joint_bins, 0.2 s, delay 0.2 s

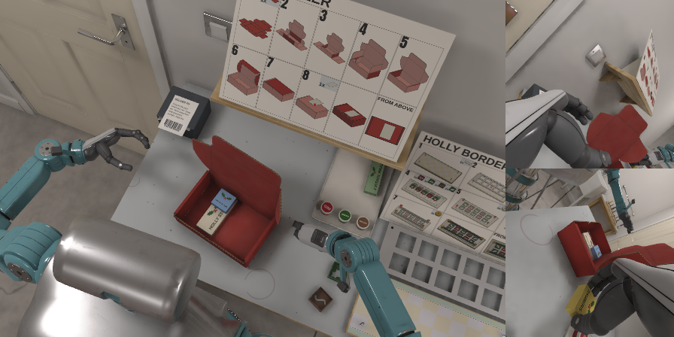R joints 51 71 -63 120 89 -45 -60, 411 -228 955, 36 1 -93, -2 100 0, 44, tips 15 17 124, 21 75 125, 4 76 125. L joints -15 49 8 104 143 -51 -6, 382 264 1041, -6 -100 0, -100 6 0, 60, tips 15 -10 124, 21 -84 125, 4 -84 125. Torso joints 359. Base. Camera 9 -245 2281, 35 17 -92, 44 -90 0

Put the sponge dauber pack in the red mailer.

123 122 127 149 88 121 174 77 128 128 128 128 128 128 128 128 128 128 128 128 128 128 128 128 161 128 128 128 128 128 128 128 128 128 128 128 128 128
